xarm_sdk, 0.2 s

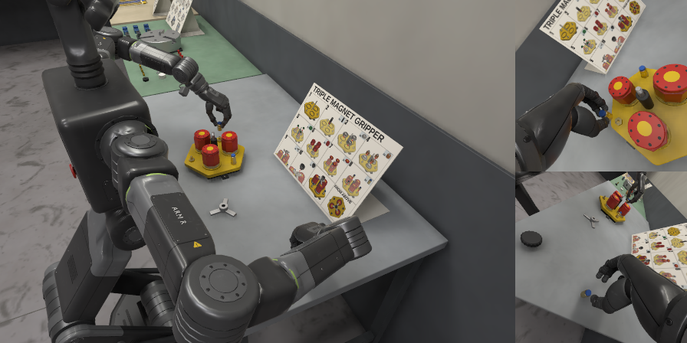R 296 -409 905, 0 1 -100, 17 99 1, 34, tips 15 22 124, 23 72 125, 6 71 125, -10 40 66, -21 40 59. L 389 218 930, 1 1 -100, -78 62 0, 8, tips 16 -35 124, 24 -60 125, 6 -56 125, -10 -43 55, -22 -42 51. Base. Camera -58 -759 1597, 41 65 -65, 85 -53 0
right.set_servo_cartesian([296.3, -409.2, 904.6, 179.7, 0.1, 170.4])
right.set_gripper_position(304)
right.move_thumb(15.3, 21.9, 124.3)
right.move_index(23.3, 71.6, 125.3)
right.move_middle(5.9, 70.8, 124.9)
right.move_ring(-9.8, 40.0, 66.2)
right.move_little(-21.1, 39.5, 59.4)
left.set_servo_cartesian([388.7, 217.8, 930.3, -180.0, 0.5, -128.5])
left.set_gripper_position(71)
left.move_thumb(15.5, -35.1, 123.5)
left.move_index(24.1, -60.1, 125.5)
left.move_middle(5.8, -56.1, 124.9)
left.move_ring(-10.0, -43.1, 55.5)
left.move_little(-21.8, -41.7, 50.8)
base.move(0.0, 0.0, 0.0)

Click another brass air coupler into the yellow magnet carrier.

right.set_servo_cartesian([295.3, -415.0, 884.4, 180.1, -0.1, 171.1])
right.set_gripper_position(301)
right.move_thumb(15.4, 22.0, 124.3)
right.move_middle(5.8, 70.3, 125.0)
right.move_ring(-9.8, 39.7, 66.0)
right.move_little(-21.5, 39.6, 59.0)
left.set_servo_cartesian([386.1, 216.4, 914.2, -180.1, 0.3, -128.6])
left.set_gripper_position(0)
left.move_thumb(17.6, -53.7, 116.2)
left.move_index(22.0, -48.5, 121.2)
left.move_middle(5.3, -48.3, 120.6)
left.move_ring(-10.3, -42.6, 55.6)
left.move_little(-21.1, -40.8, 51.6)
base.move(0.1, 0.0, 0.0)
